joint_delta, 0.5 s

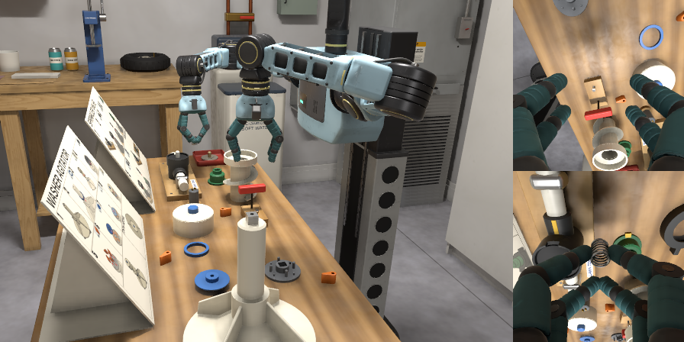R joints 93 54 -91 113 -81 81 58, 437 -149 129, 0 21 -98, -100 0 0, 13, tips 18 -13 130, 19 16 131, -19 7 130, -19 -4 131. L joints 144 75 -125 123 -69 98 31, 370 299 229, 0 0 -100, 97 -25 0, 59, tips 19 38 131, 19 -38 131, -19 -38 131, -19 38 131. Torso joints 622. Base. Camera 636 1230 568, -26 -89 -37, -96 27 2

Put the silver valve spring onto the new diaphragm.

R501366509350505509485487t500508497i500486495m500487494r500514493 L500501500500500500500501t500500500i500500500m500500500r500500500 B500500500
